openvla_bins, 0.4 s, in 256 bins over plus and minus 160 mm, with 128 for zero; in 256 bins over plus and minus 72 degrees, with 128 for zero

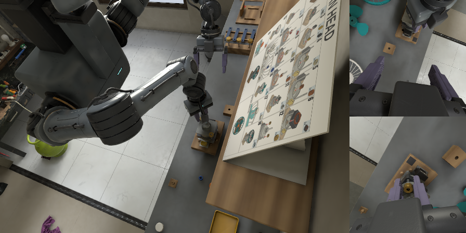R 106 -3 917, 20 48 85, 89 -45 5, 25. L 139 -185 881, 8 86 51, -96 -7 27, 94. Base. Camera 907, -20 -48 -85

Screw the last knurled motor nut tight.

124 133 126 110 86 54 67 128 128 128 128 128 128 255 128 128 128
